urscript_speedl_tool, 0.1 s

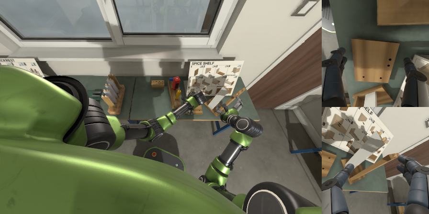R 416 579 338, 37 32 87, 67 -74 -1, 100, tips 0 -59 146, 12 58 146, -12 57 146. L 234 783 433, 0 100 0, 1 0 100, 126, tips 0 76 145, 12 -74 147, -12 -74 146. Base. Camera 831, 0 88 47, 100 0 0

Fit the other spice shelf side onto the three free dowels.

speedl(in_tool([0.000, 0.000, 0.000, 0.00, 0.00, 0.00]), a=5) # right
rq_move(53) # right
set_thumb([0.000, 0.000, 0.000]) # right
set_index([0.000, 0.000, 0.000]) # right
set_middle([0.000, 0.000, 0.000]) # right
speedl(in_tool([0.001, 0.003, 0.039, 0.00, 0.00, 0.00]), a=5) # left
rq_move(0) # left
set_thumb([0.000, 0.000, 0.000]) # left
set_index([0.000, 0.000, 0.000]) # left
set_middle([0.000, 0.000, 0.000]) # left
set_base([0.000, 0.000, 0.00])
